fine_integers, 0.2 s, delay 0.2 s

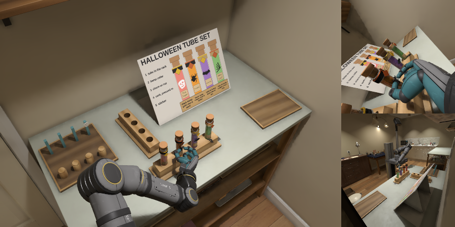R 409 -355 99, 100 -6 -5, -8 -96 -29, 6, tips 15 25 90, 16 52 92, 5 36 58. Base. Camera -68 28 960, 55 -39 -74, -58 -82 0
40893,-35541,9927,-21400,3824,-20459,643,1499,2495,8996,1552,5172,9185,518,3623,5767,0,0,0

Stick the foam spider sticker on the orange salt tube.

40934,-35518,9895,-21403,3815,-20452,955,1497,2290,8998,1552,5386,9179,516,3625,5758,-3,15,-1
